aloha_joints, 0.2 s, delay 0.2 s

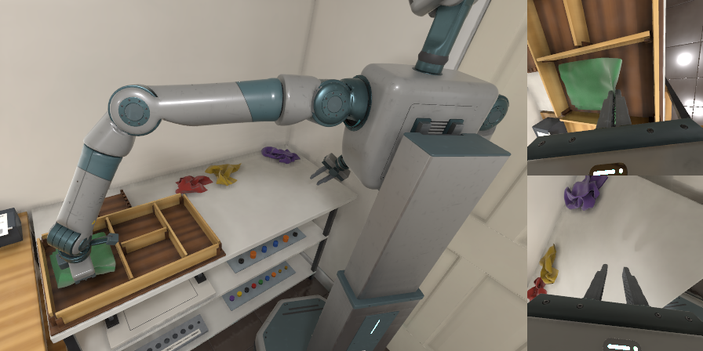R joints 0 10 -31 116 9 -76 -111, 494 -28 79, 47 33 -82, -43 -72 -54, 34. L joints -16 90 -90 66 -109 -37 -38, 62 876 70, 32 15 -94, -85 -38 -35, 3. Torso joints 920. Base. Camera -566 563 855, 79 -24 -56, -21 -97 12
[-0.283, 1.574, -1.576, 1.151, -1.900, -0.652, -0.662, 0.03, 0.001, 0.167, -0.534, 2.028, 0.163, -1.325, -1.934, 0.27, 0.920, 0.000, 0.000, 0.000]

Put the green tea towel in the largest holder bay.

[-0.289, 1.529, -1.578, 1.113, -1.919, -0.638, -0.650, 0.00, 0.001, 0.167, -0.534, 2.028, 0.163, -1.325, -1.934, 0.27, 0.920, 0.000, 0.000, 0.000]
